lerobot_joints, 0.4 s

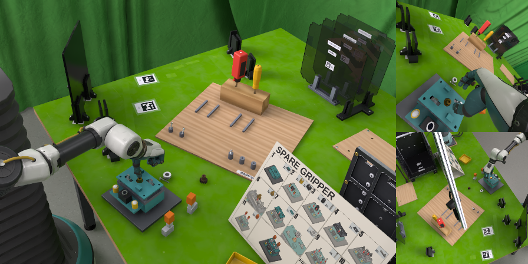R joints -20 58 108 60 -44 -8, 377 -418 140, -1 2 -100, 94 35 0, 44, tips 15 16 125, 24 75 126, 6 75 125, -10 40 66, -21 39 60. Torso joints 454. Base. Camera -92 -1220 1088, 48 58 -66, 78 -62 3
{"j1.pos": -19.5, "j2.pos": 57.9, "j3.pos": 107.6, "j4.pos": 59.9, "j5.pos": -43.8, "j6.pos": -7.8, "grip.pos": 46, "thumb_x.pos": 14.8, "thumb_y.pos": 16.0, "thumb_z.pos": 124.7, "index_x.pos": 23.8, "index_y.pos": 74.9, "index_z.pos": 125.6, "middle_x.pos": 6.2, "middle_y.pos": 74.7, "middle_z.pos": 125.3, "ring_x.pos": -10.3, "ring_y.pos": 40.0, "ring_z.pos": 65.9, "little_x.pos": -21.0, "little_y.pos": 39.2, "little_z.pos": 59.5, "t1.pos": 454.4, "forward.pos": 0.0, "left.pos": 0.0, "turn_left.pos": 0.0}

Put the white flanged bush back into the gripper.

{"j1.pos": -5.4, "j2.pos": 51.2, "j3.pos": 99.7, "j4.pos": 71.3, "j5.pos": -59.4, "j6.pos": -35.5, "grip.pos": 38, "thumb_x.pos": 14.9, "thumb_y.pos": 20.0, "thumb_z.pos": 124.6, "index_x.pos": 23.8, "index_y.pos": 71.9, "index_z.pos": 125.1, "middle_x.pos": 6.2, "middle_y.pos": 71.7, "middle_z.pos": 124.8, "ring_x.pos": -9.3, "ring_y.pos": 40.0, "ring_z.pos": 65.9, "little_x.pos": -21.1, "little_y.pos": 38.7, "little_z.pos": 59.9, "t1.pos": 454.5, "forward.pos": 0.1, "left.pos": -0.1, "turn_left.pos": 0.0}
